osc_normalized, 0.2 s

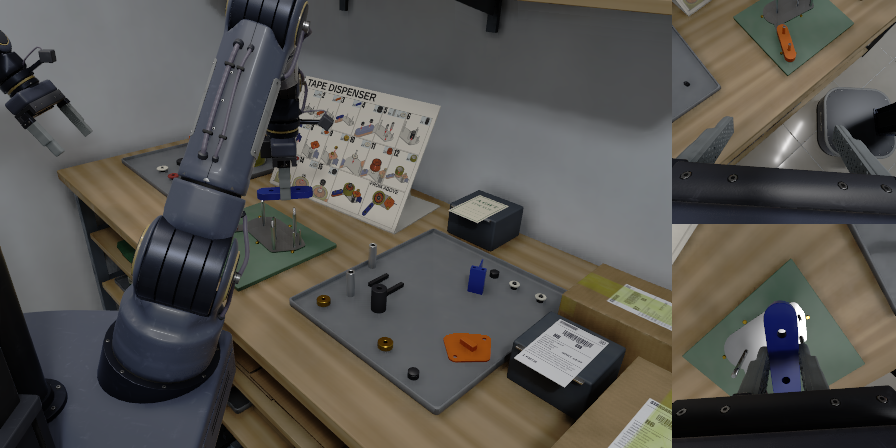R 494 -273 136, 0 0 -100, -99 -16 0, 30. L 538 172 225, -2 -57 -82, -100 4 0, 110. Base. Camera -522 -411 607, 88 3 -47, 3 -100 0

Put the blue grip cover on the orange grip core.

[0.049, 0.237, -0.003, 0.002, 0.002, 0.056, 0.63, 0.000, 0.002, 0.000, 0.000, 0.000, 0.000, -1.00, 0.000, 0.000, 0.000]
